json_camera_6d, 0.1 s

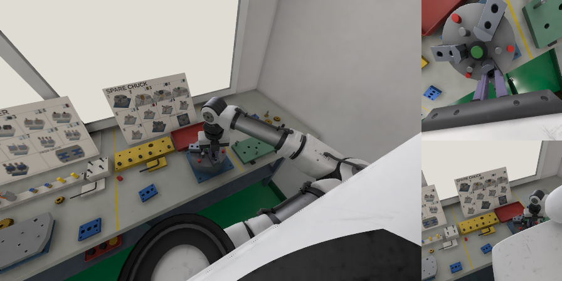R 11 57 592, 0 66 75, 99 -8 7, 15. Base. Head -26 49. Camera 1458, 0 -66 -75
{"arm": {"position": [0.011, 0.057, 0.592], "rotation": [-0.105, -0.749, 0.654, 0.994, -0.081, 0.067], "gripper": 0.015}, "base": [0.000, 0.000, 0.000], "head": [-0.450, 0.849]}

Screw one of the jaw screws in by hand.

{"arm": {"position": [0.011, 0.058, 0.593], "rotation": [-0.105, -0.748, 0.655, 0.995, -0.080, 0.067], "gripper": 0.030}, "base": [0.000, 0.000, 0.000], "head": [-0.450, 0.849]}
